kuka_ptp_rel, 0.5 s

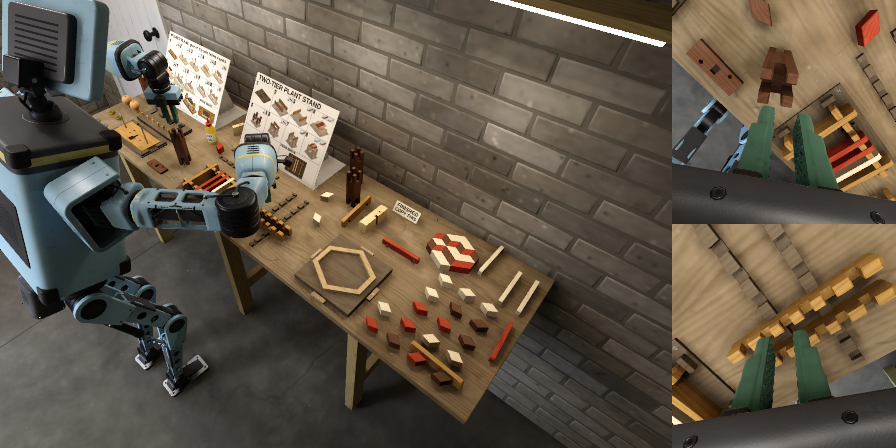R joints 112 61 -99 107 -90 83 -111, 460 -330 111, 0 0 -100, -39 -92 0, 17. L joints 120 36 -93 107 -81 91 -72, 454 140 207, 2 -1 -100, 60 -80 1, 17. Torso joints 468. Base. Camera -152 -1156 1076, 51 44 -74, 65 -76 0

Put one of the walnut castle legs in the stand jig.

R: PTP_REL {A1 0.01, A2 -0.05, A3 0.00, A4 0.01, A5 0.00, A6 0.02, A7 0.06}
L: PTP_REL {A1 -0.58, A2 1.40, A3 -0.26, A4 -0.65, A5 -0.10, A6 0.06, A7 -0.20}
